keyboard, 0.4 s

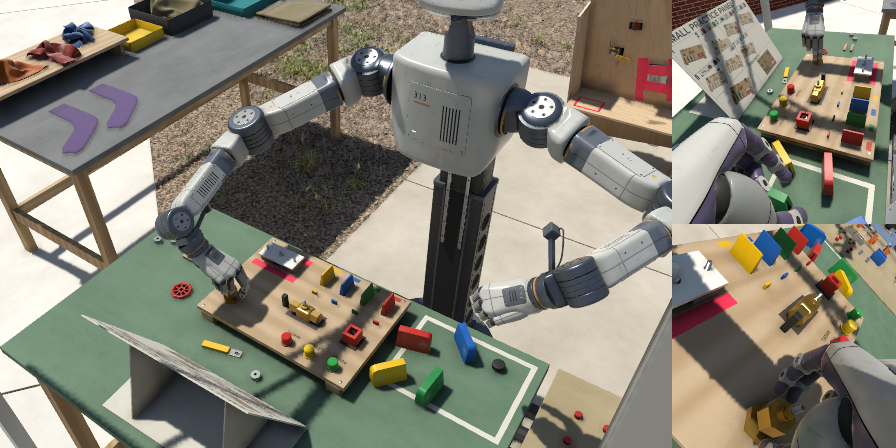R -291 1094 1034, 0 100 0, 94 0 -35, 40, tips 15 19 124, 24 74 125, 7 75 125, -10 40 66, -21 39 60. L 276 913 810, -5 87 49, 99 0 10, 14, tips 15 -26 125, 15 -67 126, 7 -43 74, -10 -40 66, -21 -39 59. Base. Camera 2013, -2 65 76, 100 3 0

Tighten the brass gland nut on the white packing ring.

R> f1 x9 thumb 0 5 0 index 0 -4 0 middle 0 -5 0 L> x1
